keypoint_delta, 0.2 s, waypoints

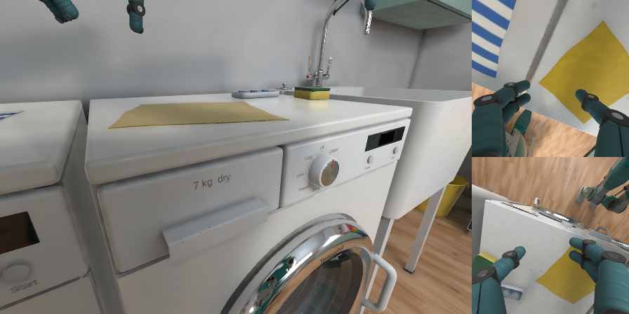R 184 -114 359, 0 100 -1, -56 0 -83, 69, tips 0 -48 146, 12 37 147, -12 37 147. L -174 -76 323, 0 100 0, 56 0 83, 71, tips 0 49 146, 12 -39 147, -12 -39 147. Camera 64, 0 35 93, 100 0 0

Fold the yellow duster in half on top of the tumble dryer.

R460530519476500488524500516t500516500i500490500m500490500 L505520520475500484525500515t500484500i500512500m500512500
